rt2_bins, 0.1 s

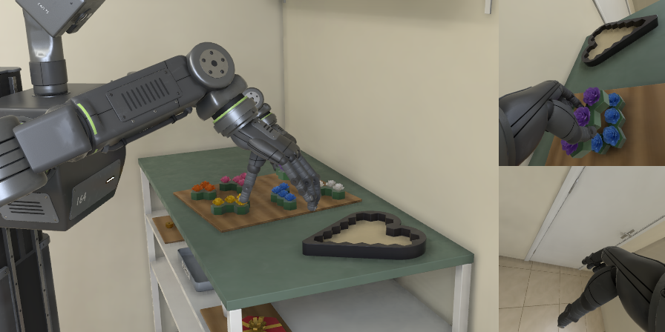R 524 -218 308, 0 0 -100, 100 0 0, 81, tips 13 -10 103, 18 89 104, 3 89 105, -11 90 102, -24 88 86. L 367 596 108, 0 0 -100, -99 17 0, 18, tips 13 -18 104, 12 -60 105, 5 -38 53, -9 -36 47, -18 -35 43. Base. Camera 699 -1039 603, -24 93 -28, 97 24 -4

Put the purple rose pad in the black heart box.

0 128 128 128 128 128 128 0 128 128 128 128 128 128 128 128 128 128 128 128 128 128 128 135 116 128 128 128 119 244 128 128 128 128 128 128 128 128 128 128 128 128 128 128 128 128 128 128
